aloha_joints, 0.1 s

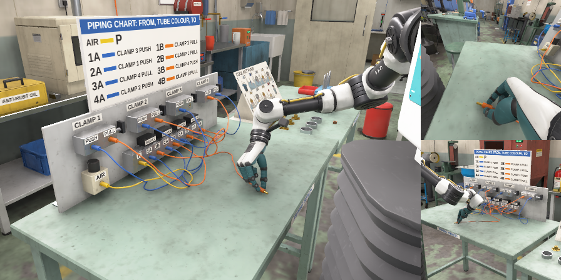R joints -15 57 100 100 -65 -37, 298 -339 18, -31 36 -88, 76 66 0, 0, tips 15 35 124, 16 57 126, 6 44 67, -10 41 60, -21 41 54. Torso joints 389. Base. Camera 353 537 528, 10 -92 -38, -99 -11 1
[-0.254, 0.988, 1.738, 1.744, -1.142, -0.652, 0.00, 0.015, 0.035, 0.124, 0.016, 0.057, 0.126, 0.006, 0.044, 0.067, -0.010, 0.041, 0.060, -0.021, 0.041, 0.054, 0.389, 0.000, 0.000, 0.000]

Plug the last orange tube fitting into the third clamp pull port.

[-0.287, 1.010, 1.765, 1.771, -1.177, -0.720, 0.00, 0.016, 0.040, 0.123, 0.017, 0.052, 0.124, 0.006, 0.044, 0.067, -0.010, 0.041, 0.060, -0.021, 0.041, 0.054, 0.389, 0.000, 0.000, 0.000]
